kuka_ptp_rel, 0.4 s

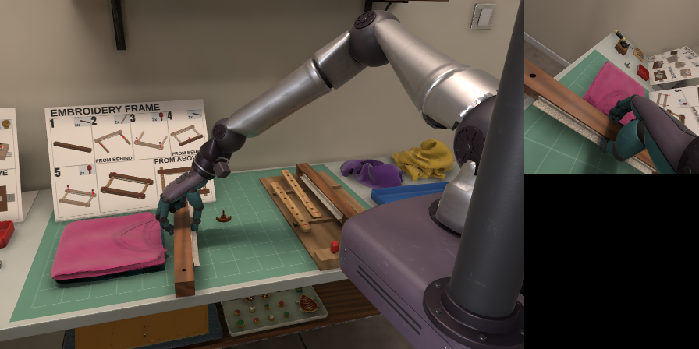R joints 8 75 49 80 -28 23 -51, 550 310 60, -1 0 -100, 17 99 -1, 35, tips 15 20 125, 23 70 125, 6 70 125, -10 43 56, -22 41 51. Torso joints 771. Base. Camera -244 441 538, 85 -35 -40, -37 -93 2

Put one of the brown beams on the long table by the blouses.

PTP_REL {A1 -0.13, A2 0.22, A3 -0.03, A4 -0.27, A5 0.02, A6 0.03, A7 -0.10}
GRIP(20.4)
